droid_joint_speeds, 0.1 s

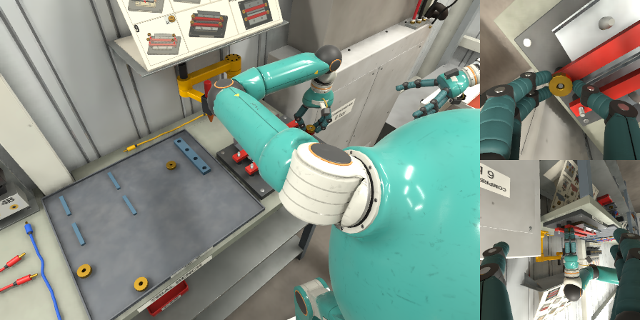R joints 13 59 27 119 110 -80 -138, 398 -284 151, 26 79 -56, -95 31 0, 126, tips 0 -75 146, 12 74 147, -12 74 147. L joints 97 37 -66 100 -99 95 159, 456 7 71, 1 0 -100, 24 97 0, 24, tips 0 24 146, 12 -18 147, -12 -17 148. Torso joints 413. Base. Camera -146 431 683, 64 -20 -74, -29 -96 0

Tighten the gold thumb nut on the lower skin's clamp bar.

[0.00, 0.00, 0.00, 0.00, 0.00, 0.00, 0.00, 0.00, 0.000, 0.000, 0.000, 0.000, 0.000, 0.000, 0.000, 0.000, 0.000, 0.04, 0.04, -0.08, 0.00, 0.04, -0.09, -1.81, 0.94, 0.000, -0.060, -0.030, 0.000, 0.048, -0.022, 0.000, 0.047, -0.025, 0.000, 0.000, 0.000, 0.00]
